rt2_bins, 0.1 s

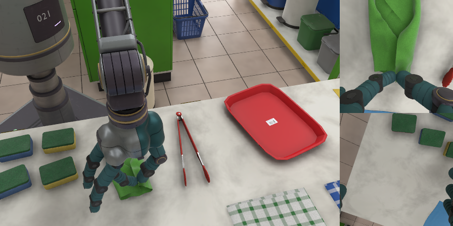R 522 -663 276, 0 0 -100, 34 94 0, 202, tips 0 -119 232, 37 116 235, 0 116 235, -37 116 235. L 784 -312 66, 1 -1 -100, 57 82 0, 0, tips 0 14 232, 37 -124 232, 0 -12 236, -37 -124 232. Camera 1102 -658 797, -37 58 -72, 85 53 0

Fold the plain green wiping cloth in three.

0 128 128 128 128 128 128 0 128 128 128 128 128 128 128 128 128 128 128 128 125 123 126 127 128 130 254 128 128 128 128 128 128 128 128 128 128 128 128
